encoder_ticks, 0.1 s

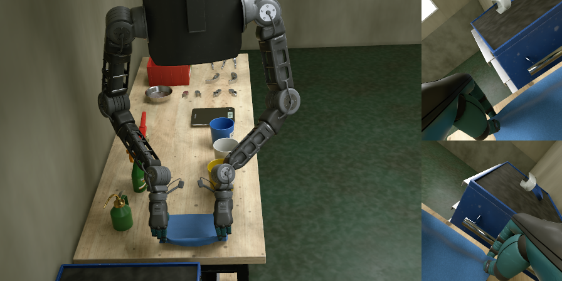R joints -14 15 -25 88 -25 -41 54, 382 -191 45, 1 -1 -100, 99 -16 1, 0, tips 15 38 123, 17 53 124, 6 45 63, -10 44 55. L joints 15 13 -67 72 -17 -47 69, 412 7 45, 0 0 -100, -99 16 1, 0, tips 15 -38 124, 17 -53 124, 7 -45 63, -10 -43 55. Torso joints 738. Base. Camera 1765 -173 1300, -84 10 -53, 15 99 -5
1884,2217,1763,3044,1765,1582,2665,0,15,38,123,17,53,124,6,45,63,-10,44,55,2219,2201,1289,2867,1860,1508,2834,0,15,-38,124,17,-53,124,7,-45,63,-10,-43,55,738,0,0,2048

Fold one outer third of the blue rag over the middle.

1865,2213,1765,3051,1747,1588,2675,0,16,47,120,18,45,121,6,45,63,-10,43,56,2201,2209,1288,2883,1842,1505,2845,0,16,-46,121,18,-45,121,7,-45,63,-10,-42,56,738,0,0,2048
